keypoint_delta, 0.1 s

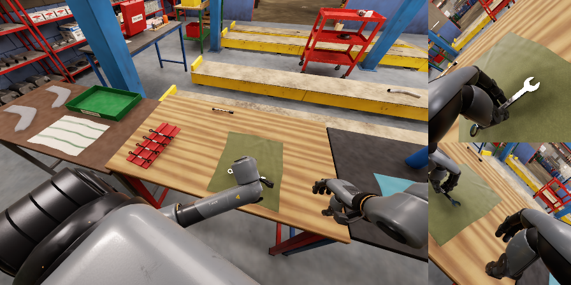R 349 507 184, 0 100 0, 11 0 99, 50, tips 17 13 124, 27 80 125, 6 80 124, -16 80 121. L 146 619 342, 0 100 0, -35 0 -93, 7, tips 17 -33 123, 24 -57 124, 6 -57 125, -14 -42 56. Base. Camera 651, 0 76 65, 100 0 0

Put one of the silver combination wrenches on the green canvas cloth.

R500500500500500505499500496t499500500i500500500m500500500r500500500 L500501500503500507498500493t502487496i499507497m500506497r500501501
